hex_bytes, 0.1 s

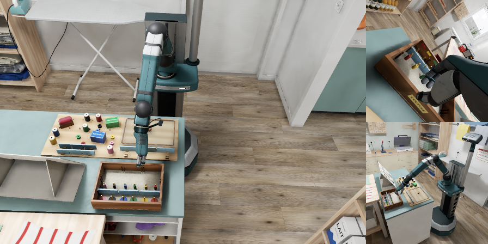R -133 1041 721, -17 98 -8, 7 -6 -100, 20, tips 15 29 125, 21 64 125, 4 65 125. Base. Camera 1133, 4 73 68, 100 -6 0

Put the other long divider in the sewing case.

8457167DF8218157EAC237FF7F480080080C80080080E800800800800
